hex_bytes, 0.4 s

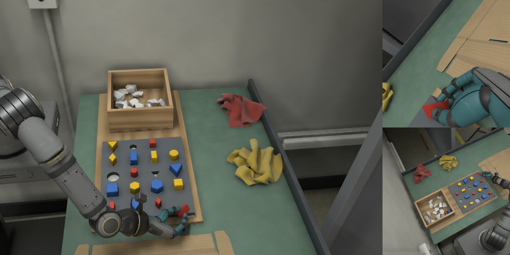R 12 856 593, 54 25 80, 65 48 -59, 10, tips 13 28 104, 18 50 105, 3 51 105. Base. Camera 897, 3 67 74, 100 -5 0

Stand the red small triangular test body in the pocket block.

8557D27E7800800800FFF800800800800800800800800800800800800
